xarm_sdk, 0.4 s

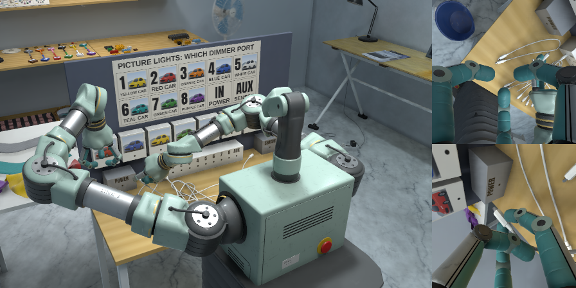R 606 150 113, 68 33 -65, -73 32 -60, 20, tips 0 29 102, 8 4 147, -15 6 150. L 532 296 252, 23 -8 -97, 92 -30 24, 28, tips 0 22 133, 19 -11 133, -19 -11 132. Base. Camera -626 583 924, 76 -45 -47, -51 -86 0
right.set_servo_cartesian([605.6, 150.3, 113.0, -137.2, 27.2, -90.7])
right.set_gripper_position(120)
right.move_thumb(0.0, 28.8, 102.4)
right.move_index(8.5, 4.1, 146.8)
right.move_middle(-14.5, 6.1, 150.4)
left.set_servo_cartesian([531.9, 296.0, 252.1, 166.1, 0.4, 72.0])
left.set_gripper_position(166)
left.move_thumb(0.0, 22.2, 132.6)
left.move_index(19.0, -10.6, 132.6)
left.move_middle(-18.8, -10.8, 132.2)
base.move(0.0, 0.0, 0.0)

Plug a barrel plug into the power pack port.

right.set_servo_cartesian([622.0, 172.2, 83.7, -137.6, 20.2, -90.8])
right.set_gripper_position(32)
right.move_thumb(0.0, 28.7, 102.5)
right.move_index(-0.5, 2.4, 142.9)
right.move_middle(-5.2, 4.1, 146.9)
left.set_servo_cartesian([507.0, 314.8, 232.6, 171.3, 0.3, 88.5])
left.set_gripper_position(170)
left.move_thumb(0.0, 22.1, 132.6)
left.move_index(18.8, -10.4, 132.3)
left.move_middle(-18.3, -10.1, 132.1)
